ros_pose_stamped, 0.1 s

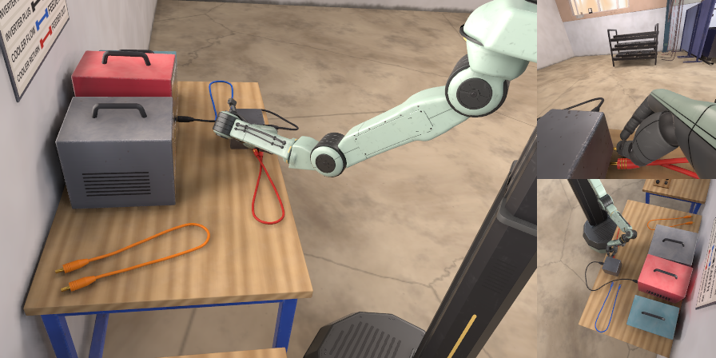R 684 -174 852, 34 -54 -77, -84 -54 0, 0, tips 20 45 148, 22 67 150, 8 52 89, -13 49 79. Base. Camera 38 995 1725, 36 -70 -61, -85 -52 8
pose: {position: {x: 0.6836, y: -0.1738, z: 0.8516}, orientation: {x: 0.825, y: -0.450, z: 0.299, w: 0.165}}
gripper: {position: 0.0000}
thumb: {thumb_x: 0.0197, thumb_y: 0.0448, thumb_z: 0.1481}
index: {index_x: 0.0220, index_y: 0.0669, index_z: 0.1497}
middle: {middle_x: 0.0079, middle_y: 0.0525, middle_z: 0.0892}
ring: {ring_x: -0.0134, ring_y: 0.0485, ring_z: 0.0794}
base: {forward: 0.0000, left: 0.0000, turn_left: 0.000}

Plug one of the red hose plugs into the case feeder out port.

pose: {position: {x: 0.6836, y: -0.1748, z: 0.8464}, orientation: {x: 0.825, y: -0.450, z: 0.299, w: 0.165}}
thumb: {thumb_x: 0.0198, thumb_y: 0.0438, thumb_z: 0.1485}
index: {index_x: 0.0218, index_y: 0.0685, index_z: 0.1501}
middle: {middle_x: 0.0079, middle_y: 0.0525, middle_z: 0.0901}
ring: {ring_x: -0.0135, ring_y: 0.0486, ring_z: 0.0802}
